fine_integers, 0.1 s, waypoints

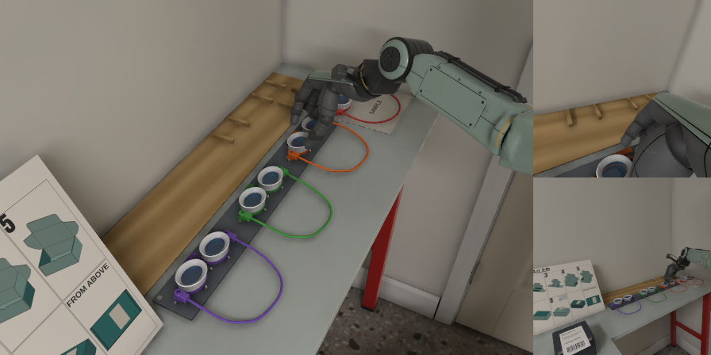R 559 -195 806, 32 32 -89, 72 -69 1, 37, tips 19 17 149, 19 95 150, 8 52 89, -13 48 79. Base. Camera 218 587 1428, 36 -66 -66, -88 -47 0
55855,-19548,80621,-26664,-11385,-6481,3726,1927,1718,14858,1912,9478,15034,801,5229,8930,-1327,4849,7917,0,0,0

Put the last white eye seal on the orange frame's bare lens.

55024,-20450,83127,-26648,-11393,-6466,4022,1934,1500,14858,1948,9693,15033,802,5230,8942,-1328,4864,7868,-37,0,1
